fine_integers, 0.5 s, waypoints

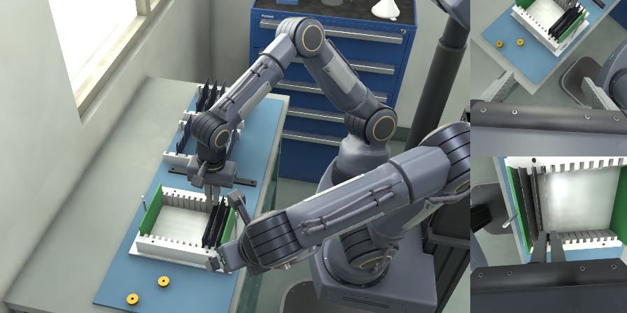R 429 103 134, 0 1 -100, 100 -1 0, 6. L 310 352 272, 33 -42 -85, -79 -61 0, 110. Base. Camera 197 908 1058, 16 -72 -68, -98 -22 0
42894,10314,13372,-22286,-22126,-96,600,30991,35193,27164,25186,-12298,7246,11000,0,0,0

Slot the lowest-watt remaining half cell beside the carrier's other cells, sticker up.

45183,2096,17277,-22269,-22144,-94,2000,31006,35214,27152,25196,-12306,7243,11000,3,11,3
